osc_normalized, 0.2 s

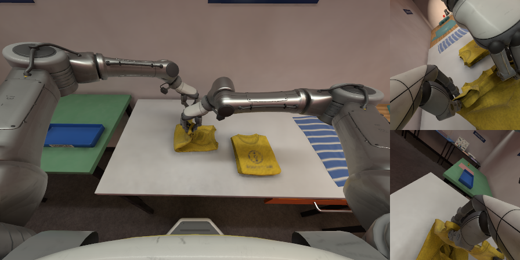R 530 17 986, 1 3 -100, 6 100 3, 0, tips 18 46 132, 25 62 135, 6 63 135, -11 58 131. L 671 25 987, -1 0 -100, -4 100 0, 0, tips 18 -46 132, 25 -62 135, 7 -62 134, -11 -59 132. Base. Head 0 50. Camera 134 0 1461, 64 0 -77, 0 -100 0

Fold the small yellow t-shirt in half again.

[0.011, -0.145, -0.059, 0.010, -0.003, 0.000, 1.00, 0.000, 0.000, 0.000, 0.000, 0.000, 0.000, 0.000, 0.000, 0.000, 0.000, 0.000, 0.000, 0.007, -0.141, -0.066, 0.000, 0.000, 0.000, 1.00, 0.000, 0.000, 0.000, 0.000, 0.000, 0.000, 0.000, 0.000, 0.000, 0.000, 0.000, 0.000, 0.000, 0.000, 0.000, 0.000, 0.000]
